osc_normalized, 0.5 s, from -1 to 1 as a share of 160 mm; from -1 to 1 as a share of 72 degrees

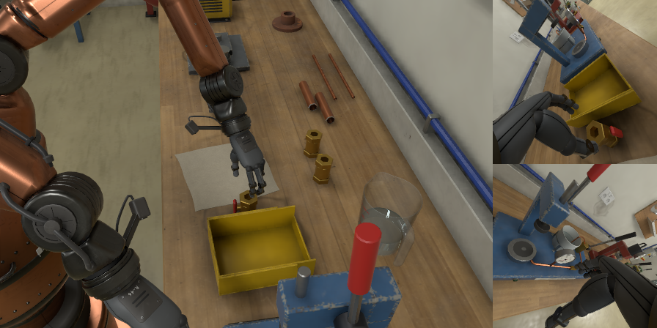R 613 2 277, 0 0 -100, 100 0 0, 81, tips 13 -10 103, 18 89 104, 3 90 105, -11 90 102. L 438 406 123, 0 0 -100, -95 31 0, 60, tips 12 -3 105, 20 -75 106, 5 -76 105, -9 -34 55. Camera 844 -148 827, -43 59 -69, 80 59 1

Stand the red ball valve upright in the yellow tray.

[0.000, 0.000, 0.000, 0.000, 0.000, 0.000, -1.00, 0.000, 0.000, 0.000, 0.000, 0.000, 0.000, 0.000, 0.000, 0.000, 0.000, 0.000, 0.000, 0.009, 0.040, -0.296, 0.000, 0.000, 0.000, -0.28, -0.001, -0.025, 0.001, 0.000, 0.020, 0.000, 0.000, 0.021, 0.000, -0.002, 0.000, 0.002]
